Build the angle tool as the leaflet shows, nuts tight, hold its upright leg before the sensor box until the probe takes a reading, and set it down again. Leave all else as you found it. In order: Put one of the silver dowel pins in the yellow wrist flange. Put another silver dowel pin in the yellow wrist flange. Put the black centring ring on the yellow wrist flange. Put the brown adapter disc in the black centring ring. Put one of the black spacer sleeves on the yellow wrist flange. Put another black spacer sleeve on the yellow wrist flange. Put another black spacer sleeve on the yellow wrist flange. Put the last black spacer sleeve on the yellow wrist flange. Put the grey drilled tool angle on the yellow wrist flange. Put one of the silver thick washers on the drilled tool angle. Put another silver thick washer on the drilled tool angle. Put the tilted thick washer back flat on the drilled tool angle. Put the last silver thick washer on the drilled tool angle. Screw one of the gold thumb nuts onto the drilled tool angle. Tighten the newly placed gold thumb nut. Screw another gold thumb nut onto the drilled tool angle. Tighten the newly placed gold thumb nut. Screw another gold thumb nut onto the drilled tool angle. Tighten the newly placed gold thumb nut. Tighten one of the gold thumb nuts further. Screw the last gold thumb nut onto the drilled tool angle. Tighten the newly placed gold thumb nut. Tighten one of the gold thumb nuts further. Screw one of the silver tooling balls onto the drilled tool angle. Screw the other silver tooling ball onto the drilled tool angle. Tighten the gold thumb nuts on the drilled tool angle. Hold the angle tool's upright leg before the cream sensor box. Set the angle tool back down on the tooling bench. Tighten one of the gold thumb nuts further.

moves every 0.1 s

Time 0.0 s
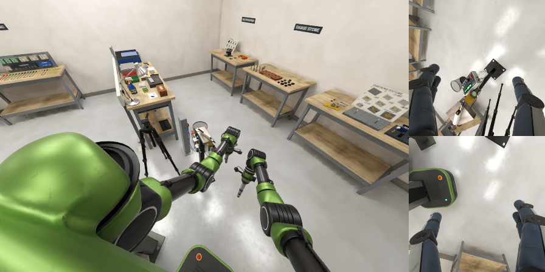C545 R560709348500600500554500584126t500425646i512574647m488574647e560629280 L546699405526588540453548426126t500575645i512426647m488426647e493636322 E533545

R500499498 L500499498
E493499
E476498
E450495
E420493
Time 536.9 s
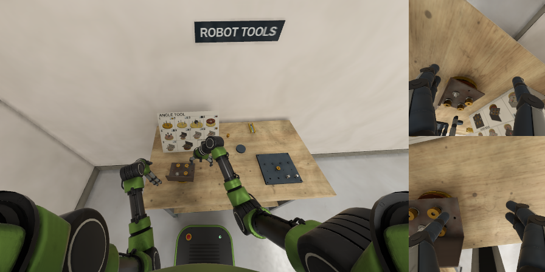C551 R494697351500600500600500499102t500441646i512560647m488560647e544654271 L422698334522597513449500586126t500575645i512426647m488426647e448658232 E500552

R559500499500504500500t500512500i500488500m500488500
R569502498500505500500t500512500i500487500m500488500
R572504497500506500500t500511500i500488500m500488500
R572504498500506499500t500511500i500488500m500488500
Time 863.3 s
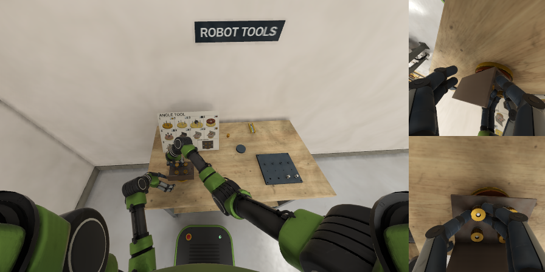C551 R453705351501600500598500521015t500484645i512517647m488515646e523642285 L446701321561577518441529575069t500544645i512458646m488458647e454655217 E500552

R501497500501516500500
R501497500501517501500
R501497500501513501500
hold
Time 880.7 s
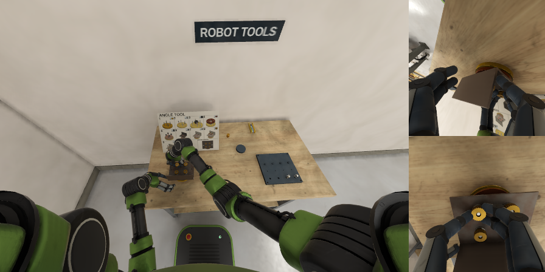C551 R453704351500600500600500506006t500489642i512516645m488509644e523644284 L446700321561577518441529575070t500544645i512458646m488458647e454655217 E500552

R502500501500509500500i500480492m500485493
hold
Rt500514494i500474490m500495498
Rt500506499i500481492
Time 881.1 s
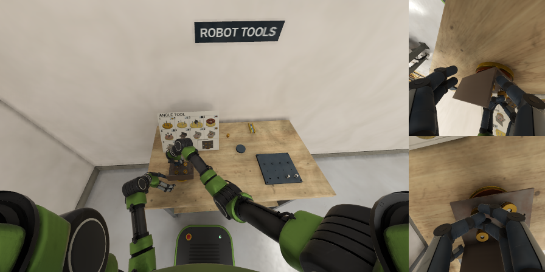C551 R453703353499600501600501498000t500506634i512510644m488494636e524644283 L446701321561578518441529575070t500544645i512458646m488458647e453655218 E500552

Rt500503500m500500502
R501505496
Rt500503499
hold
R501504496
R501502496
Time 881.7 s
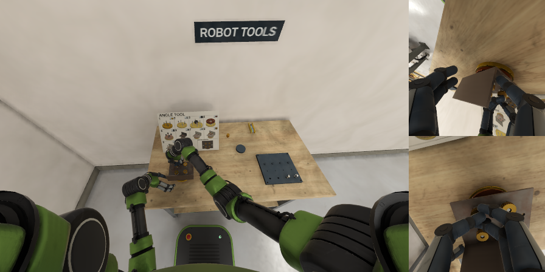C551 R453703352499600500600501498000t500506635i512510645m488494637e524644283 L446701321561578518441529575069t500544645i512458646m488458647e454655218 E500552

R501499496
R502494497
R501491497
R500489497
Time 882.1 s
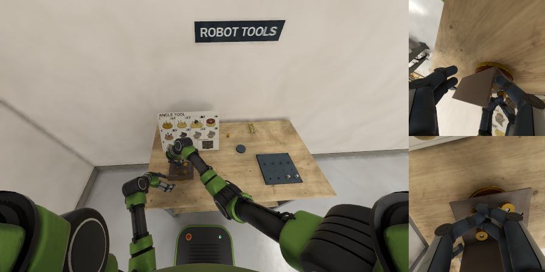C551 R454702352500600500600500498000t500506635i512508644m488495639e524644282 L446700321561577518441529575069t500544645i512458646m488458647e454655217 E500552

R499490497i500487493
hold
Rt500508496i500485493m500495498
hold
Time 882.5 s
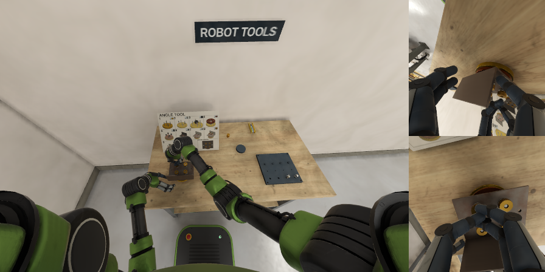C551 R453700352500600500600500498000t500506636i512505643m488495639e524644283 L446700321561577518441529575069t500544645i512458646m488458647e454655217 E500552

Rt500488510i500502504m500509508
hold
R502499498t500481508i500508502m500518506
R504497495500497500500t500474505i500515500m500522504
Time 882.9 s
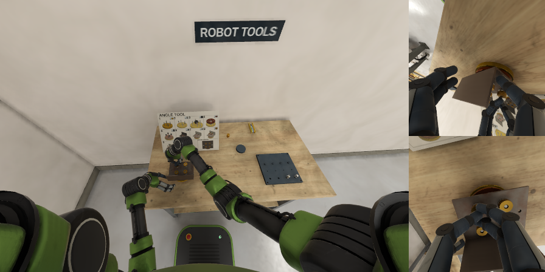C551 R453700352500600500600500498000t500500642i512508647m488498643e524644283 L446701321561577518441529575069t500544645i512458646m488458647e454655217 E500552

R507496492500493500500t500474504i500516500m500527504
R513495488500489500500i500512500m500523504
R519496484500485500500
R524497481500483500500
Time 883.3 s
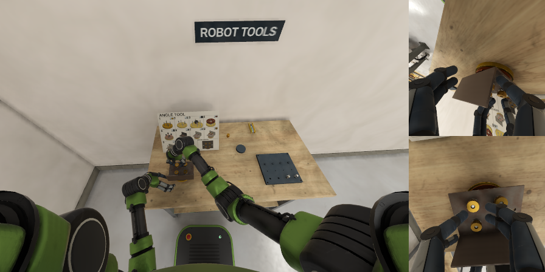C551 R456699349500600500600500508031t500475646i512523647m488523647e526646281 L446701321561577518441529575069t500544645i512458646m488458647e454655217 E500552

R527497478500481500500m500502500
R526497479500481500500
R522498480500481500500
R518499484500482499500
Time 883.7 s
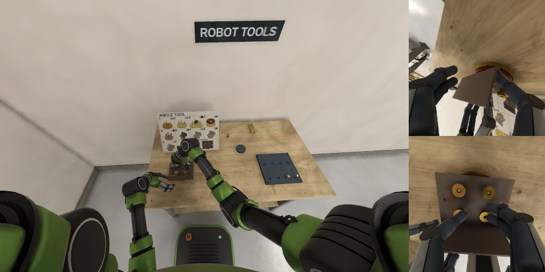C551 R464698343500600500596500528033t500474646i512524647m488524647e531649277 L446700321561577518441529575069t500544645i512458646m488458647e454655217 E500552

R514500487500485499500
R511501491500488499500
R507502494499492500500
R505501497499495500500
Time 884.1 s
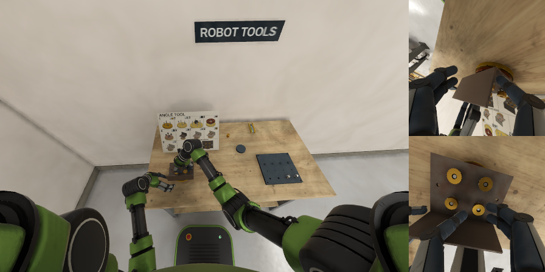C551 R468698339500600501591500542033t500474646i512524647m488525647e532650275 L446700321561577518441529575069t500544645i512458647m488458647e454655217 E500552

R502501498
R501500499500499500500
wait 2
R500500499
R500502498
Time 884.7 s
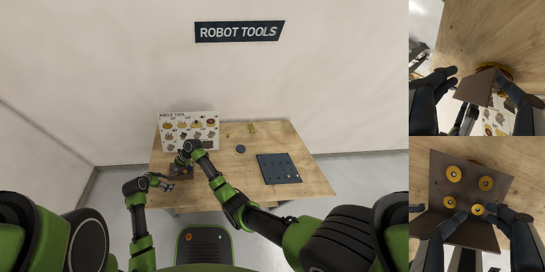C551 R468699339500600500590500544033t500474646i512524647m488525647e532650276 L446700321561577518441529575069t500544645i512458646m488458647e454655217 E500552

R500506498
R500509498
R501512498
R501512498
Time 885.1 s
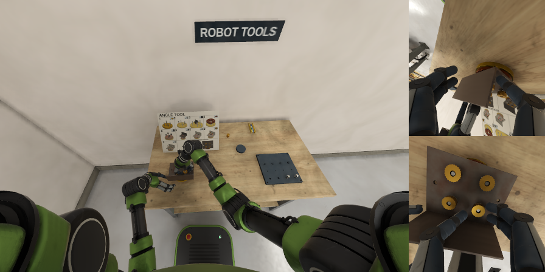C551 R468701339500600500590500544033t500474646i512524647m488525647e532650275 L446700321561577518441529575069t500544645i512458646m488458647e454655217 E500552

R501510498
R501507499
hold
hold
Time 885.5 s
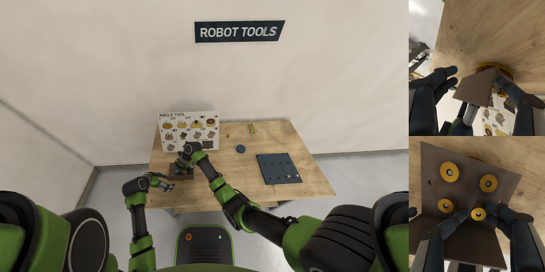C551 R468704339500600500590500544033t500474646i512524647m488525647e533651275 L446700321561577518441529575069t500544645i512458646m488458647e454655217 E500552

hold
hold
Rt500506500i500495500m500494500
hold
Rt500506500i500495500
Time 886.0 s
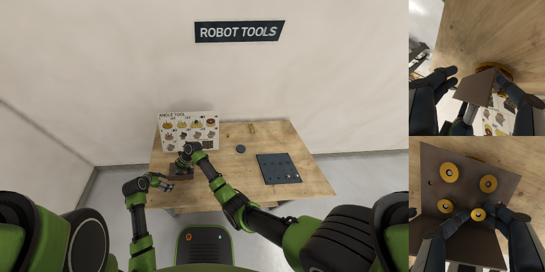C551 R468704339500600500590500544026t500478646i512521647m488521647e533650275 L446700321561577518441529575069t500544645i512458646m488458647e454655217 E500552

Rt500506500i500495500m500494500
Rt500506500i500499500m500494500
Rt500506500m500494500
Rt500504498i500496499m500497499
Rt500511495i500489497m500492497
Rt500514493i500487495m500489495
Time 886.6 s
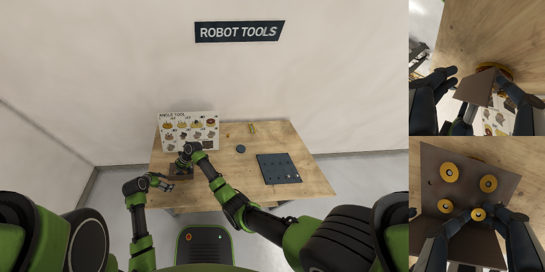C551 R468704339500600500590500544016t500484645i512519647m488516647e533650275 L446701321561577518441529575069t500544645i512458646m488458647e454655217 E500552

hold
R500499499500503500500i500487496m500489496
R500499499500509500500t500514494
R500499500500518500500
R500499500500528500500
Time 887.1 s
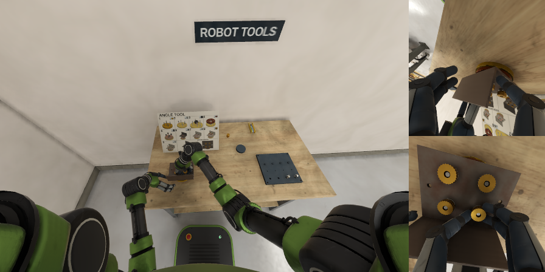C551 R468704339500600500593500537016t500484645i512518647m488515647e533651274 L446700321561577518441529575069t500544645i512458646m488458647e454655217 E500552

R500499500500536500500t500515494i500486495m500488495
R500499501501540500500
R501499501501538501500t500516494
R501499500501532501500t500516493
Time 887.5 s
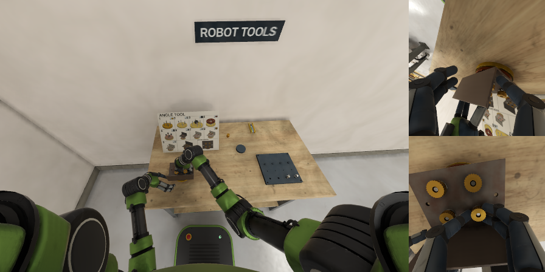C551 R468705339501600500600499498015t500484645i512518647m488515646e536653269 L446700321561577518441529575069t500544645i512458646m488458647e454655217 E500552

R501499500501523501500t500517493i500485495m500487495
Rt500518492m500486495
Ri500484494
Rt500519491m500486494
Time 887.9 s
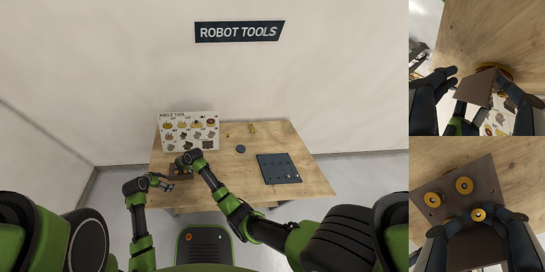C551 R468705339500600500598500478015t500484645i512518647m488515646e537654267 L446700321561577518441529575069t500544645i512458646m488458647e454655218 E500552

Rt500519492
R501499500500500500500
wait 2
Rt500514494i500488496m500489496
Rt500505498i500496499m500496499
R501498500t500499500i500501500m500501500
Rt500498500i500502500m500502500
Rt500497500i500503500m500503500
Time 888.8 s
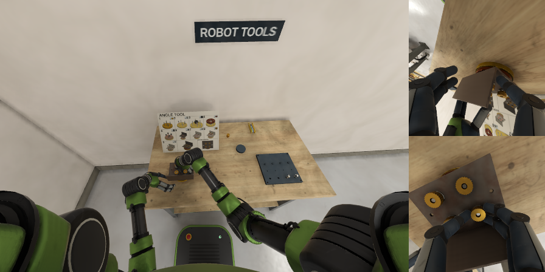C551 R468704340500600500597500478019t500482645i512520647m488517647e537654267 L446700321561577518441529575069t500544645i512458646m488458647e454655218 E500552

R501499500t500496500i500504500m500504500
Rt500493500i500505500m500508500
Ri500503500
Rm500504500
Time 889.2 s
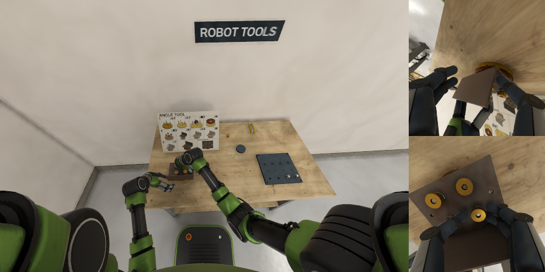C551 R468704340500600500597500478032t500475645i512524647m488524647e537654267 L446701321561577518441529575069t500544645i512458646m488458647e454655217 E500552

hold
R501499499500499500500
R501499499500490500500
R501500498500478500500
R500500498500462500500
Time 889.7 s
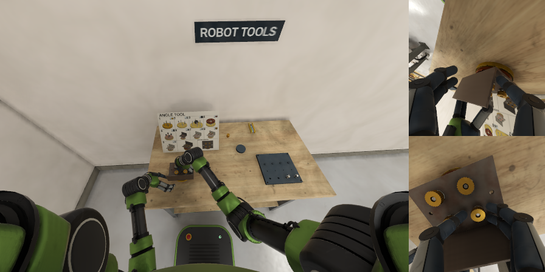C551 R468704340500600500599500486033t500474645i512524647m488525647e536654268 L446700321561577518441529575069t500544645i512458646m488458647e454655218 E500552

R500500498500450500500
R500499499500449501500
R500499499499456501500
R500498499499471501500
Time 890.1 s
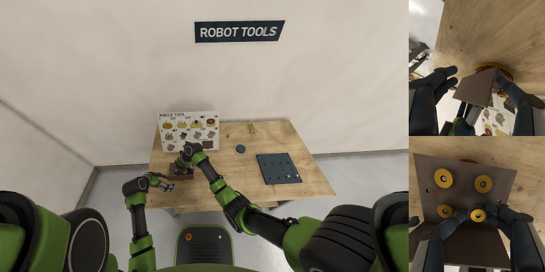C551 R468705339500600500593500536033t500474645i512524647m488525647e533651274 L446701321561577518441529575069t500544645i512458646m488458647e454655217 E500552

R500498499
hold
hold
hold
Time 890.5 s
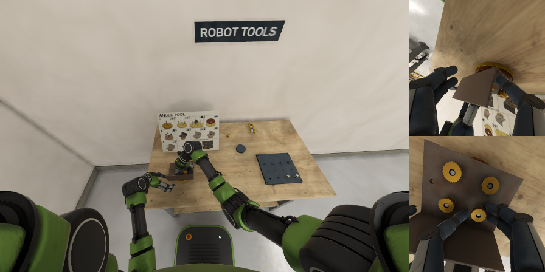C551 R468704339500600500587500549033t500474645i512524647m488525647e532650276 L446700321561577518441529575069t500544645i512458646m488458646e454655217 E500552

hold
Rt500504500i500494500m500494500
hold
Rt500504500i500494500m500494500
Rt500504501i500494500m500494500
